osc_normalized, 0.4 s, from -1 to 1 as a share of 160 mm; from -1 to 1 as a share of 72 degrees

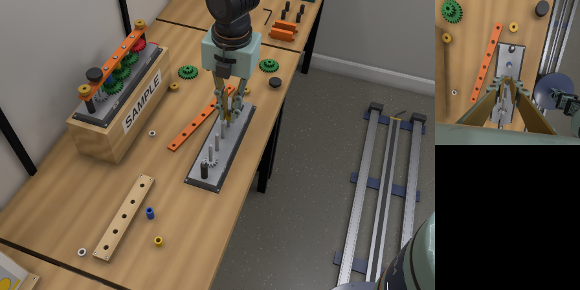R 616 -269 77, 0 0 -100, -100 0 0, 16. Camera 379 448 878, 22 -58 -78, -94 -35 0

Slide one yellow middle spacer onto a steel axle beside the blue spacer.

[0.000, -0.001, -0.163, 0.000, 0.000, 0.000, 1.00]
